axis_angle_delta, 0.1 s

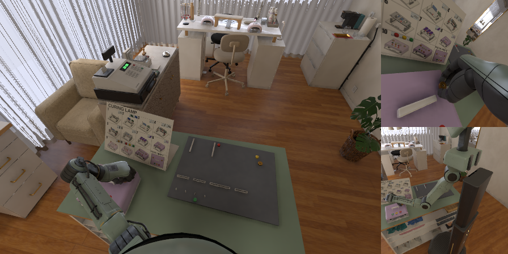R 592 229 110, 1 -3 -100, 41 -91 3, 18, tips 19 37 148, 31 75 150, 8 74 150, -13 52 68. Base. Camera 110 -13 921, 69 -11 -72, -16 -99 0

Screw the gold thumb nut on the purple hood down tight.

position: 0.0 0.0 0.0; rotation: 0.00 0.00 1.00 10.1; gripper: 1.9; thumb: 0.0 0.0 0.0; index: 0.0 0.0 0.0; middle: 0.0 0.0 0.0; ring: 0.0 -0.1 0.0
base: 0.0 0.0 0.0
